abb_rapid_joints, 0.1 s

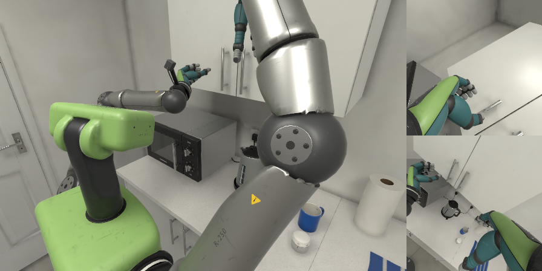R joints 155 18 -81 53 108 -115 34, 375 -108 714, 0 0 -100, 98 21 0, 96, tips 15 -12 123, 21 106 124, 4 106 125, -13 107 122, -28 104 102. L joints 130 41 -90 118 23 -109 172, 528 202 636, 97 -11 24, -10 -99 -6, 45, tips 15 -17 124, 21 -77 125, 4 -77 125, -12 -78 122, -27 -80 109. Camera -45 -402 758, 62 65 -43, 72 -69 -1
T_ROB_R: MoveAbsJ [154.5,18.0,-80.5,53.2,108.2,-115.2,33.9], vmax, fine, tool0;
T_ROB_R: g_MoveTo 96.0;
T_ROB_R: Set_thumb [14.9,-12.0,123.1];
T_ROB_R: Set_index [21.1,105.6,124.2];
T_ROB_R: Set_middle [3.9,106.3,125.3];
T_ROB_R: Set_ring [-12.6,106.7,121.6];
T_ROB_R: Set_little [-28.1,104.4,102.2];
T_ROB_L: MoveAbsJ [130.5,40.6,-90.3,117.8,23.0,-109.0,172.4], vmax, fine, tool0;
T_ROB_L: g_MoveTo 44.8;
T_ROB_L: Set_thumb [15.2,-16.8,124.2];
T_ROB_L: Set_index [20.9,-76.7,125.2];
T_ROB_L: Set_middle [4.1,-76.6,125.1];
T_ROB_L: Set_ring [-12.4,-77.5,121.7];
T_ROB_L: Set_little [-27.2,-79.6,109.2];

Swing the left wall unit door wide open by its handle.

T_ROB_L: MoveAbsJ [125.4,38.8,-86.5,116.6,17.7,-112.1,172.5], vmax, fine, tool0;
T_ROB_L: Set_thumb [14.7,-16.8,123.8];
T_ROB_L: Set_middle [4.1,-76.6,125.0];
T_ROB_L: Set_ring [-12.5,-77.3,121.6];
T_ROB_L: Set_little [-27.1,-79.4,109.2];
